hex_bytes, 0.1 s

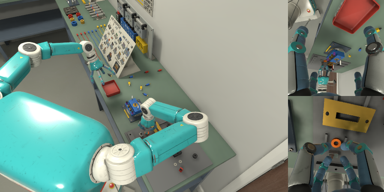R 49 1000 573, 0 100 -1, -13 -1 -99, 29, tips 0 -22 123, 22 0 123, 0 21 123, -22 0 123. L -228 889 868, 37 90 -25, -14 32 94, 126, tips 0 73 123, 73 0 123, 0 -73 123, -73 0 123. Base. Camera 1057, 2 77 63, 100 -3 0

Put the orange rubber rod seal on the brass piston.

7FD7F886B800800800C34800800800800800800800800800800800800800800800800800800000800800800800800800800800800800800800800800800
